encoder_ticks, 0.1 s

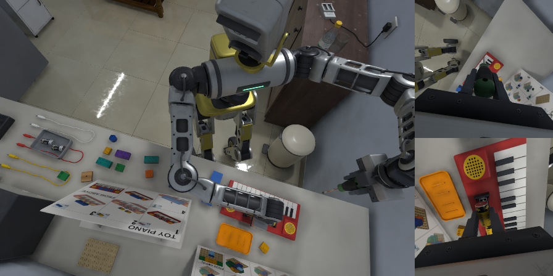R joints 80 18 -92 78 82 -83 6, 491 -54 80, 0 0 -100, -82 58 0, 24. L joints 113 33 -92 79 -73 105 128, 488 177 352, 0 0 -100, 98 -18 -1, 33. Torso joints 407. Base. Camera 478 -294 937, -37 16 -92, 27 96 6
2954,2248,1000,2933,2976,1105,2117,24,3338,2428,1006,2950,1223,3242,3499,33,407,0,0,2048

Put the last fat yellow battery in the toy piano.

2957,2248,980,2932,2982,1123,2118,0,3341,2426,1007,2946,1224,3245,3498,23,404,0,0,2048
